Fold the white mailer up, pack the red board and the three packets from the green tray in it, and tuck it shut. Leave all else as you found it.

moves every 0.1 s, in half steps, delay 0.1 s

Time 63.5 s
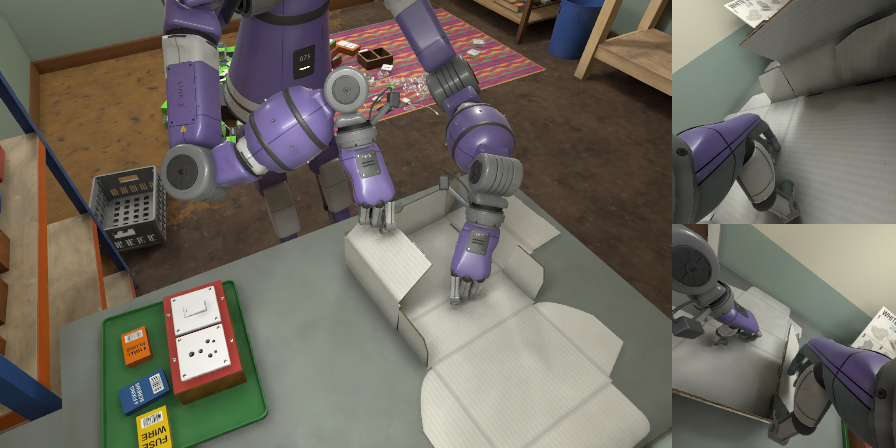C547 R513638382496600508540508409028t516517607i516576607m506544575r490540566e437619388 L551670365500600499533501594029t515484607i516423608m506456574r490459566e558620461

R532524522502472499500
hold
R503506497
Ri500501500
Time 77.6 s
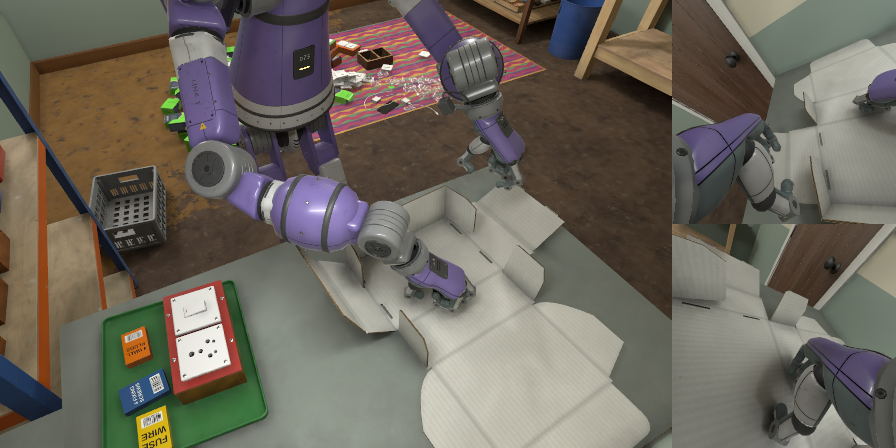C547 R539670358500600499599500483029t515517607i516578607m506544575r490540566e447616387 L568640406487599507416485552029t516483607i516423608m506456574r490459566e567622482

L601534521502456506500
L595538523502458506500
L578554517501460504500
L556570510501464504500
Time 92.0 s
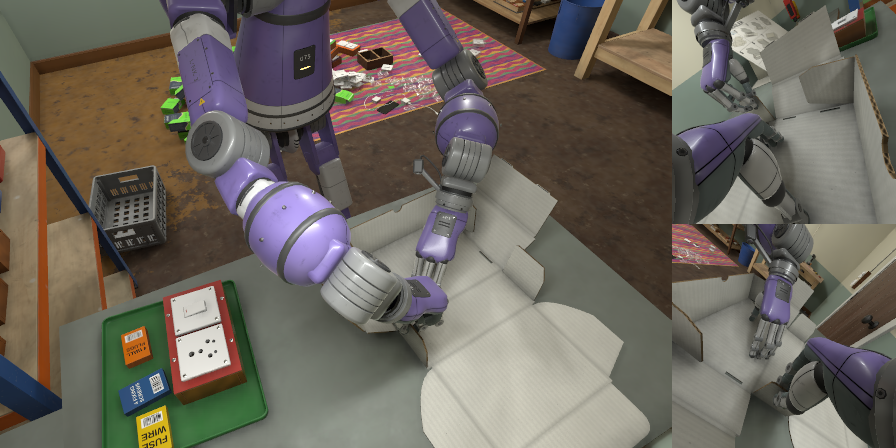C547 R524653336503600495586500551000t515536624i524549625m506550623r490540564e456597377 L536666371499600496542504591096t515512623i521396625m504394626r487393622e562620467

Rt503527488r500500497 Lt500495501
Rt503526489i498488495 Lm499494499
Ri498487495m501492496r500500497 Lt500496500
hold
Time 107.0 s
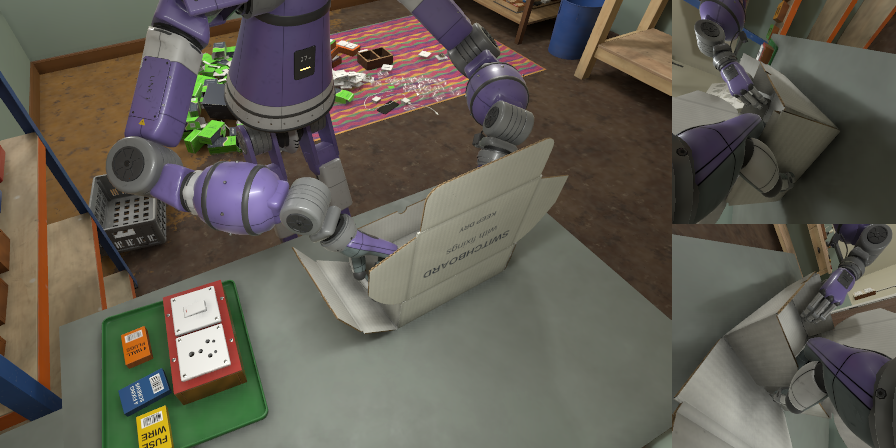C547 R513662357517584449589509545000t518539624i525551626m506551624r490543556e414615389 L563662390524588459586500551020t515468623i521432625m504433626r488436621e574617493

Lt504478492m501511496
Lt504477492i500515496m501511496r500503499
Rt502536480i494490496 Lt504475490i500515495m500512495
hold
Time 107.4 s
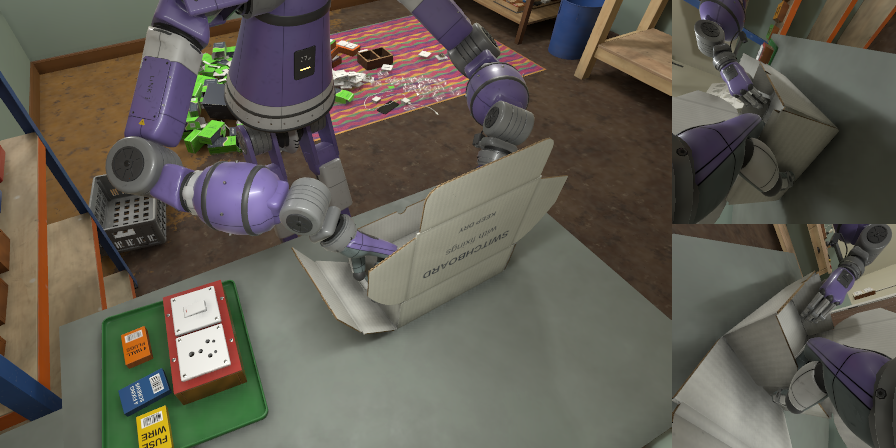C547 R513662356517584449589509545000t518538624i528549625m506550624r490543556e414615389 L563662390524588459586500550017t515466623i520434625m504435626r488437621e575617493

L497498499t504474489i499516495m500513495r500503499
Ri494488495 Lt505474489i499517495
hold
Rt502536480i495486494 Lt506473488i500517494m501513494r501504499
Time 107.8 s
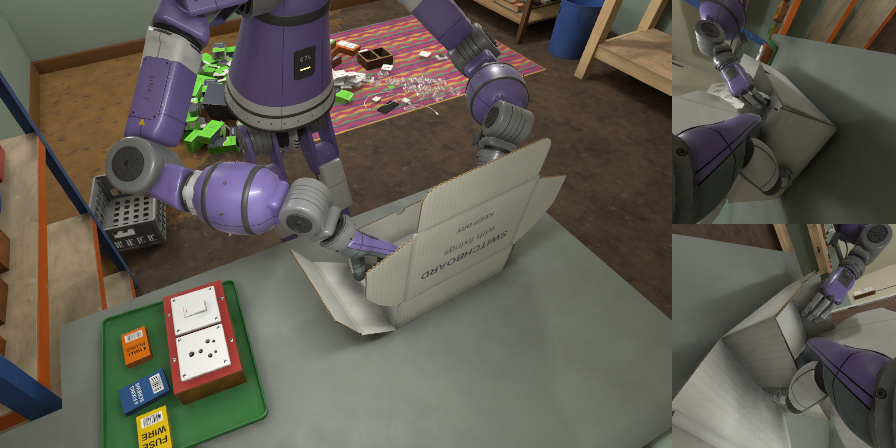C547 R513662356517584449589509545000t517538624i525550626m506550624r490543556e414615389 L563662390524588459586500550012t514463622i520436625m504437626r487438621e575617493

L500500500t506472487i500519493m501515494
L500506500t505476489i500516494m501514494
Rt501537480i494491496m499486491 L500516500t504480492i499514495m500512495r500503500
L500522500t504483493i499511496m500511495r500502500
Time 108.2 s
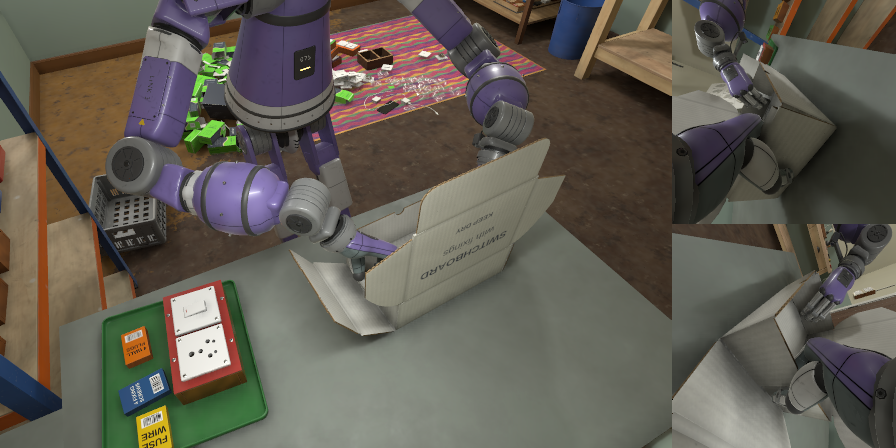C547 R513662356517584449589509544000t518538624i528549625m506549623r490543556e414615389 L563662390524588458586500550010t515462622i522438625m504438626r488439621e574617493

L498526501500500500500t504485495i499509497m500509496
Ri494487495 L500530500t505487496i499507498r500502500
Ri494486494 L498530501t505488496i499504499m501506498
L498534501t502488496i500504499m501504499
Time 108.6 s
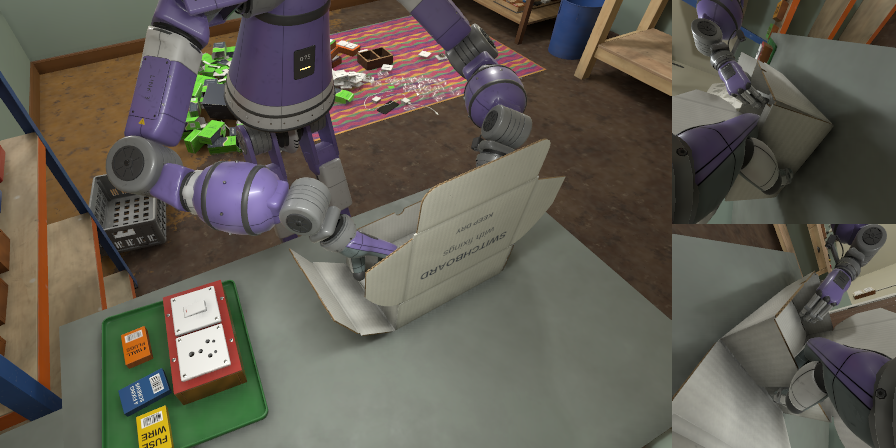C547 R513662356517584449589509545000t517539624i527551626m506550624r490543556e414615389 L563664390524587457586501551005t514463622i521443623m504443624r488440621e574618493

L499538503r500501500
L499540503t502488496
Lm500502499
L501538502r500501500
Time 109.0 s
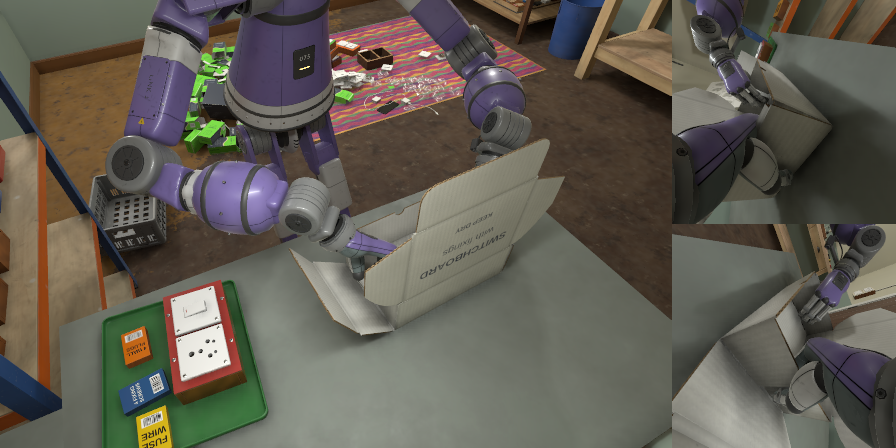C547 R513662356517584449589509544000t517539624i527551626m506550623r490543556e414615389 L563665390524588459586500551005t513464622i521444623m505443624r488441621e573618493

R501502497 Lt504488496i500502499
hold
Lr500501500
hold
Rt500519492i496493497m499492495 L501526502500504500500t502494499i500501500m500501500
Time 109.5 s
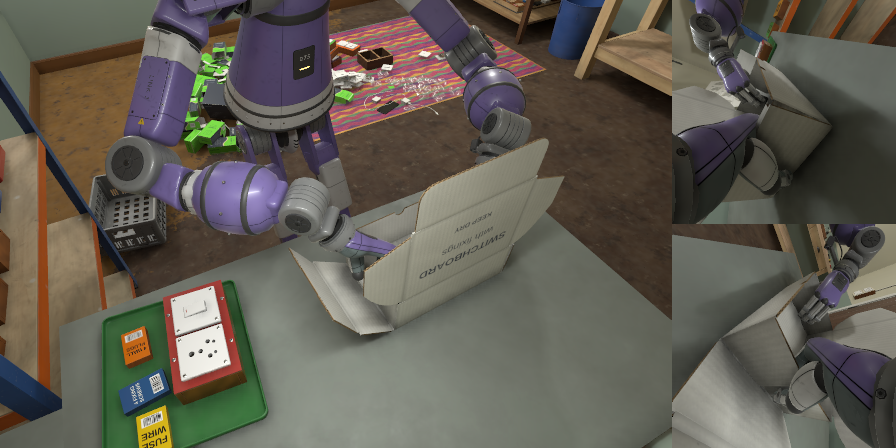C547 R513662357517584449589509545000t517539624i527551626m506550623r490543556e414615389 L563665390524588459586500552005t513464622i521444623m504443624r488442621e573618492

Rt499500500i500499500m500499500 L501512502505504502500t499500500i500500501m500501500r500499500
R499478496506500500500t500499500i500501500m500501500 L500498500508502503500t500501500i500499500m500499500
R492434497518500497500t500499500i500502501m500502500 L500482496509502505500t500501500i500498500m500498500r500497500
R487402499526504494500t500499500i500503501m500502500 L499476496511502506500t501502500i500497500m500497500r500497500
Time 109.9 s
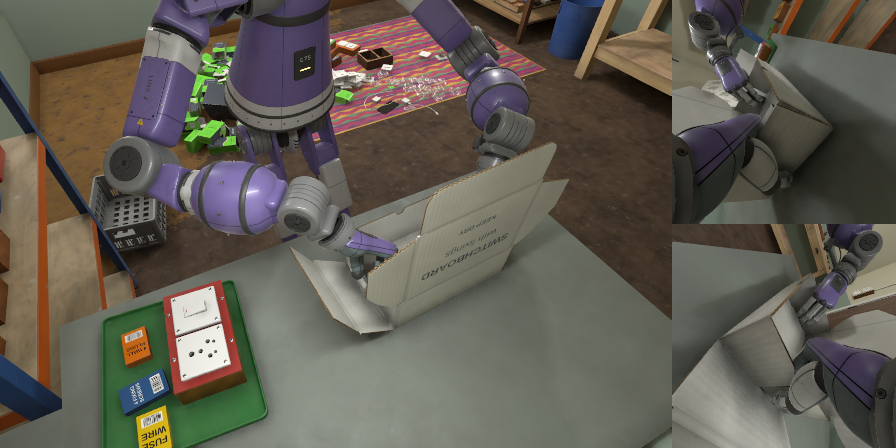C547 R512656356518587454589506545001t517535625i526550626m506552624r490543556e413613387 L562664390521591464586500550009t512466623i521443623m504442624r488441621e574617490

R482402503528510495500t500499500i501505501m500503500 L497484499517500511500t500502500i500497500m500497500r500496500
R479420506528516495500t499493499i500512499m501509500r500498504 L496498501522500513500t501511500i500489501m500489500r500490500
R476440510525524499500t498486499i499516499m501517500r500499505 L498504501523500515500t502513501i500485501m500486501r500489500
R474452510522530502500t498483500i499517500m501519501r500499505 L499508503522500513500i500488501r500489500
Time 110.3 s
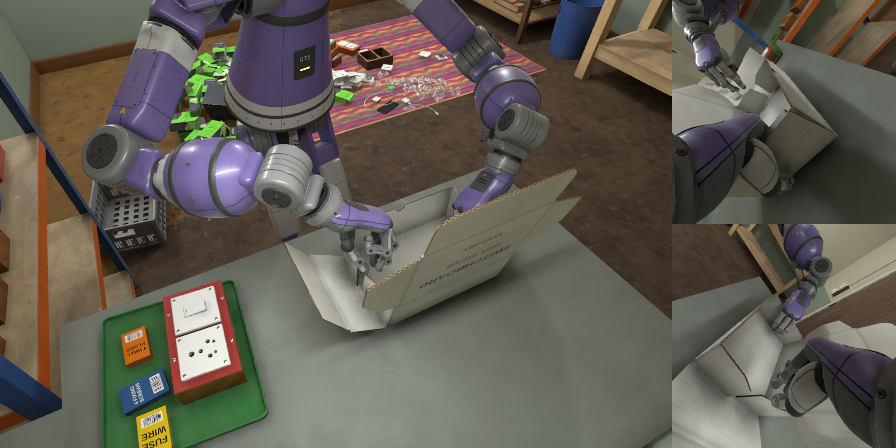C547 R507639358516594470594495534016t516529624i526560626m506561624r490542559e409606384 L562662390513597478587500550027t513474623i521432624m504432624r488432621e575615483

R474452510520532503500t499485500i499517499m500517501r500499505 L499514503517500511500i500494501
R476454510522530500500t500492501i498511500m500509501r500499505 L500518500514500508500
R474454510522530500500t500498500r500499504 L500520500514500508500m500499500
R480462508518524502500 L500516500510500505500r500499500
